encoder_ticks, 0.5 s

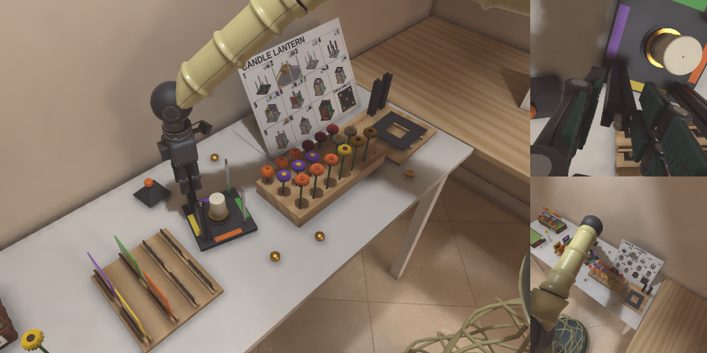R joints 99 -6 35 62 135 49 -19, 861 116 133, -1 1 -100, -91 42 2, 35. Torso joints 843. Base. Camera 273 532 878, 44 -53 -73, -77 -63 0
3171,1977,2444,2751,3581,2609,1827,35,843,0,0,2048

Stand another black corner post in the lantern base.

3191,1984,2451,2767,3580,2616,1831,36,843,0,0,2048
